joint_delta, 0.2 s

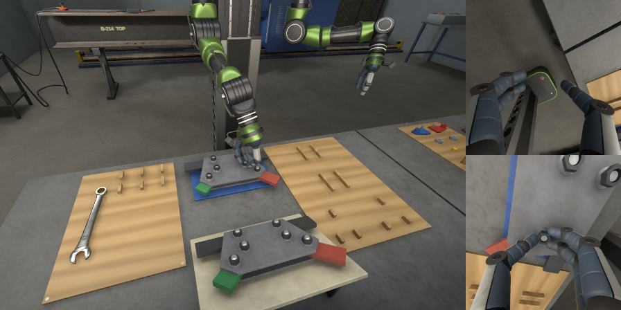R joints -4 9 73 16 -47 154, 570 -167 55, -4 -1 -100, -92 -38 4, 12, tips 0 -16 144, 12 16 146, -12 11 145. L joints 52 -6 108 40 -97 101, 349 453 164, -1 0 -100, 83 -56 0, 55, tips 0 37 146, 12 -35 146, -12 -36 146. Torso joints 843. Base. Camera 1085 -386 537, -73 25 -63, 29 96 4

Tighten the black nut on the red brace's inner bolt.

R529518480649405207504t500498500i500503500m500503500 L500500500500500500501i500500500m500500500 B500500500
